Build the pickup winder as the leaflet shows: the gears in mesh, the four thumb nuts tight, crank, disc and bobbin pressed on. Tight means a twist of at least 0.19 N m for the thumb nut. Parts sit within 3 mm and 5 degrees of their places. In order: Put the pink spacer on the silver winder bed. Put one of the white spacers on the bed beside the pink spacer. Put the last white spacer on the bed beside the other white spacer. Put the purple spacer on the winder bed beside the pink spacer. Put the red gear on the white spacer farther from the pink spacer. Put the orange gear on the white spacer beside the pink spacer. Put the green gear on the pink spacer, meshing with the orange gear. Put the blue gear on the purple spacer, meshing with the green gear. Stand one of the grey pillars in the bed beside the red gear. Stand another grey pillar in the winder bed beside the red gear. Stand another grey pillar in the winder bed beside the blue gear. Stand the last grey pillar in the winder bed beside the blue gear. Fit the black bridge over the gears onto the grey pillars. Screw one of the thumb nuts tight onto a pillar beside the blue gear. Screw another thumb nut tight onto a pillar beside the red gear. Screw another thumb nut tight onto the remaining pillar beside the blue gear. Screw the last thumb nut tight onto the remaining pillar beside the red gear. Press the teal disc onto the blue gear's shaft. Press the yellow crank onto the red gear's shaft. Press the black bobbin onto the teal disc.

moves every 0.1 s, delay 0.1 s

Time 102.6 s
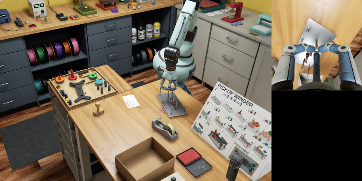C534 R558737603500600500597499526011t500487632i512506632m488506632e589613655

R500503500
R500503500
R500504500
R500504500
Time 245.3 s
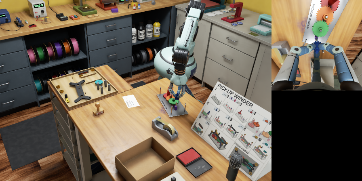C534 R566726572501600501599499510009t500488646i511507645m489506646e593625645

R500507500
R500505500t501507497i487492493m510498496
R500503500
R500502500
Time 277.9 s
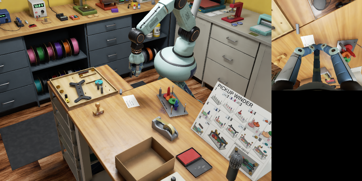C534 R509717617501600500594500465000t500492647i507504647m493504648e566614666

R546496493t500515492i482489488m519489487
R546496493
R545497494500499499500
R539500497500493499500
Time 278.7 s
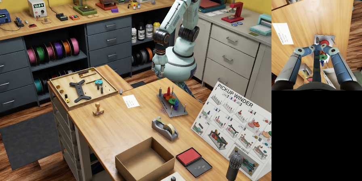C534 R546717615501600500599500486000t500494647i506503647m495503647e590605670

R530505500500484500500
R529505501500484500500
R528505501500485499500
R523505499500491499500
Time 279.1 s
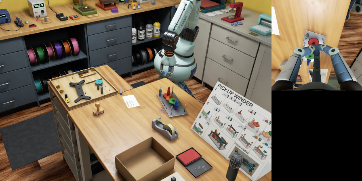C534 R558719615501600500600499509000t500494647i506503647m495503647e596603672

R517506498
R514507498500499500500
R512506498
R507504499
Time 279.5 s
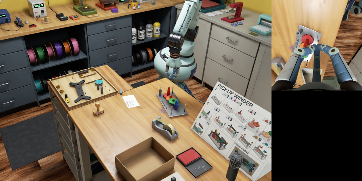C534 R565722614500600501599500513000t500494647i506503647m495503647e598603671

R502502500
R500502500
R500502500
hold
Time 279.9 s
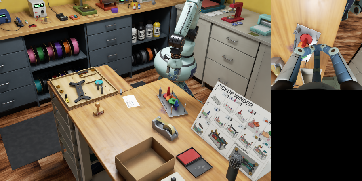C534 R565723614501600501599499512000t500494647i506503647m495503647e598604671

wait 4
Rt500510495i486492492m515491491
Rt500490504i505503503m496502502
Rt500459508i533519508m468518507
Rt500436503i553531503m446531502
Rt500444498i550529500m448530500
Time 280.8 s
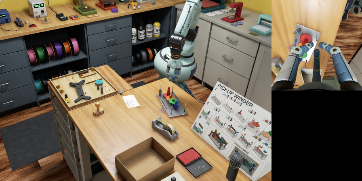C534 R565723614501600500599499512061t500456655i532518654m469518654e598604671

Rt500466494i533519495m466520495
Rt500481494i521512493m479512493
Rt500489496
Rm493504497
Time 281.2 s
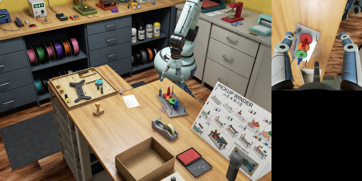C534 R565723614501600500599499512139t500420648i566538649m434538648e598604671

R499500500500501500500t500501499i502501499m498501499
R498499501500504500500
R495499501500507500500t500505500i498499500m502499500
R492499501500512500500t500505501i493496502m507496502
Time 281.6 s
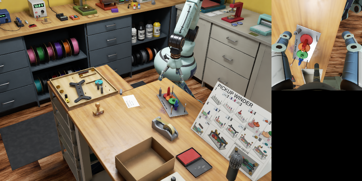C534 R565723614501600500600499509142t500420647i570540647m430540647e598604671

R489498501500516500500t500506500i496498500m504498500
R488497501500517500500i497498500m504498500
R489498502500517500500i498499499m502499499
R489498502500517500500t500502500i498499499m503499499
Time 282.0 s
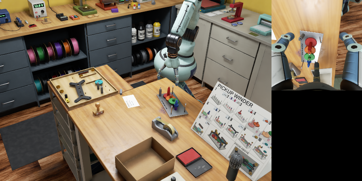C534 R560722615501600500598499482132t500426647i564537647m436537647e596604671

R489497502500517500500t500503500i497498499m503498499
R489497502501517500500t500503500i497498500m504498500
R488497501501517500500t500509500i496498500m504497500
R488497501500517500500t500504500i496498500m505497500
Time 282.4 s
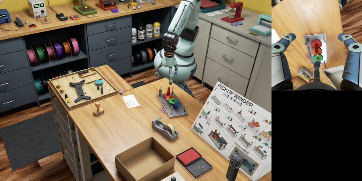C534 R555721616501600501592499460124t500430647i561535647m440535647e594604671

R488498502500517500500t500508500i491495500
R488498502500517500500t500506500i496498500m505497500
R488498501500517500500t500507500i496498500m505497500
R488498501500517500500t500506500i496498500m505497500
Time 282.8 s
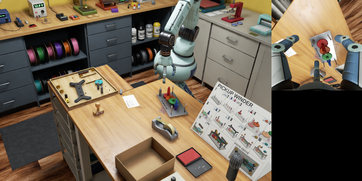C534 R550720616502600500579499438108t500439647i554532647m445531646e592604671

R488498501500517501500t500506500i492495500m505497500
R489498502500517501500t500505500i496497500m505497500
R489499502500517500500t500506500i496497500m505497500
R485500502500517500500i496498500m505497500
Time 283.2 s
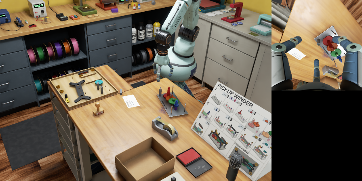C534 R545719617501600500560499420095t500446647i549528647m451528646e590604671

R482502502500517500500t500505500i496498500m505497500
R481503502500516500500t500499500i496498500m505497500
R480503502500516500500t500504500i496497500m505498500
R480503502500516500500t500504500i496497500m504498500
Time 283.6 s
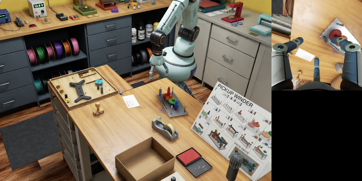C534 R537720618501600500538499408085t500450647i544526647m457525646e585606669

R481503502500517500500i496498500m504498500
R481503501500517501500t500505498i496498500m504497499
R481504501500516501500t500505497i496498499m504497498
R481504501500516500500t500505496i496498497m504498496
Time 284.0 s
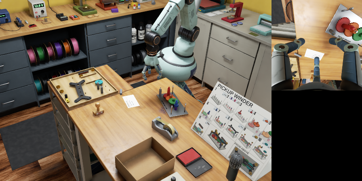C534 R528721618501600499511499401072t500457645i539523646m462521645e579609668

R481503501500517500500t500505494i496498496m505498494
R481503501500517501500i495497494m503498495
R481503501500517501500t500502499i497498499m502498499
R480502502500517500500t500505499i492495498m507496499
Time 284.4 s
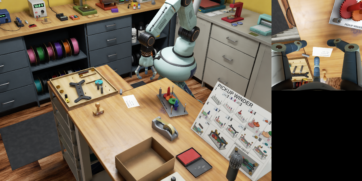C534 R520723619500600499485499401060t500462640i533519641m467519640e573611666

R480502502500516500500t500503497i496498494m504498494
R481503502500516500500t500503495i498499494m502499494
R481504502500516500500t500501496i500500495m500500495
R481504502500517501500t500501497i498499496m502499497
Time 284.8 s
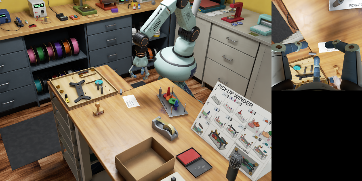C534 R512724619501600499464500407051t500466636i529517636m472516635e569613666

R481504501500517501500t500501498i497498497
R484507501500517500500t500502498
R485509500499516500500t500503498
R485510500499517500500t500501501i498499499m503498499
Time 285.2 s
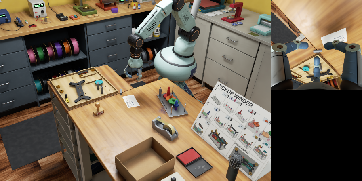C534 R504726620501600499442500419046t500468633i527515633m474515633e564617665

R486510500500517501500t500503500i494497497m507496497
R487511501500517501500t500501500i497498499m502499499
R486511501500517500500t500504498i495497498m504497498
R486511501500517500500t500500499i503502501m496502501
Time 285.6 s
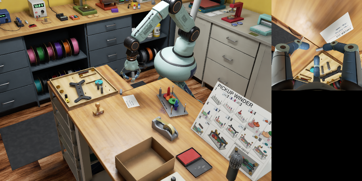C534 R498731620500600499423499437039t500470633i523513631m478513631e559621663

R485511501500517500500m496502502
R486510501500517500500
R485510501500517501500i502501501
R485511500500517501500
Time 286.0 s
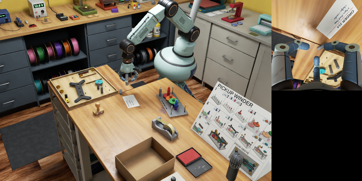C534 R492735620500600499409500459043t500470632i525515632m474515633e553626662

R486511501500517500500
R485510500500517500500
R485510501500517501500
R486511501500517501500
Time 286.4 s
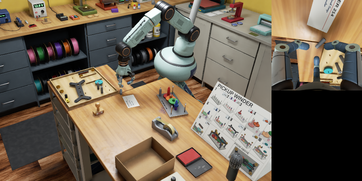C534 R485741620499600500401499487044t500470632i526515633m474515633e547632661

R487510500499516500500
R492511500499510500500
R496510500
R499510500
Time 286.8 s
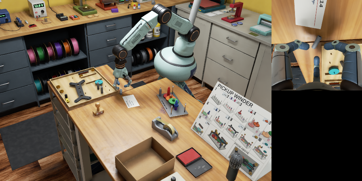C534 R481745620499600499400499502044t500470632i526515633m474515633e544636661

R499509500
R499506499
R499503499
hold
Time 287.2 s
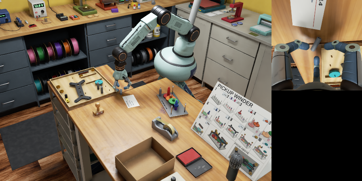C534 R480748620499600499400499502044t500470632i526515633m474515633e543638660

R500501500
R500501500
hold
hold
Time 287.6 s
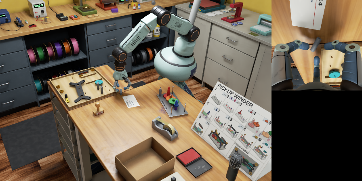C534 R480748620499600499400499502044t500470632i526515633m474515633e543638660

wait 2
R500501500
R500503499
R500504499
R500504499
R500504500
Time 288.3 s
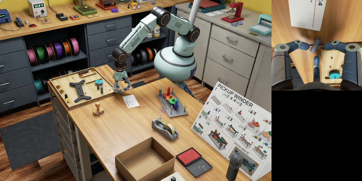C534 R480750620499600499400499502044t500470632i526515633m474515633e542639659

R500506500
R500507500
R500506499
R500507499
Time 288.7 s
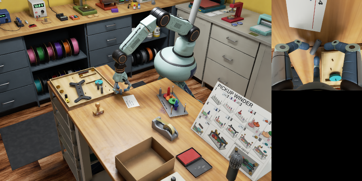C534 R480752620499600499400499502044t500470632i526515633m474515633e542640659

R500507500
R500504500
hold
hold
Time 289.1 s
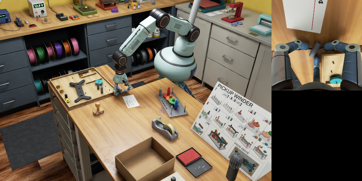C534 R480754620499600499400499502044t500470632i526515633m474515633e541642658

R500501501
R500502501
R501502501
R501502501
hold
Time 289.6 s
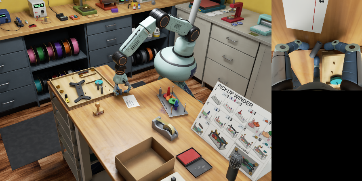C534 R481755620499600499400499502044t500470632i526515633m474515633e541642658

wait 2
R500500500t500506500i496497500m505498500
hold
Rt500505500i496498500m505497500
Rt500503500i495498500m505497500
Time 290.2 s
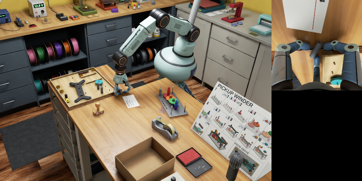C534 R481755620499600499400499502035t500475632i523513633m478513633e541642658

Rt500503500i496498500m504497500
Ri496497500m505497500
Rt500503500i496497500m505497500
Rt500503500i496497500m505497500
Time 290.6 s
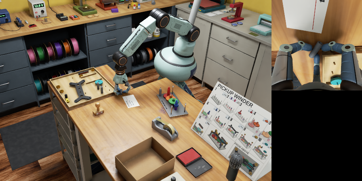C534 R481755620499600499400499502027t500478632i519511633m482510633e541642658

Rt500503500i495498500m505497500
Rt500499500i495498500m501500499
Ri495497500
Ri495497499m499500499
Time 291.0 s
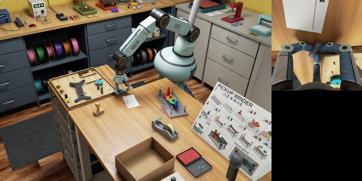C534 R481755620499600499400499502019t500479633i513508633m486508633e541642658

Rt500501500i499499499m500499500
Rt500504499i498498498m503498499
Rt500505498i497498497m505497497
R500499500
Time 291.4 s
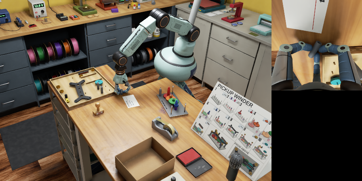C534 R481755620499600499400499502017t500479633i511507633m486508632e541642658

R500497500t500505498i497497498m504497498
R500495500t500504498i497497498
R500493500
R500493500
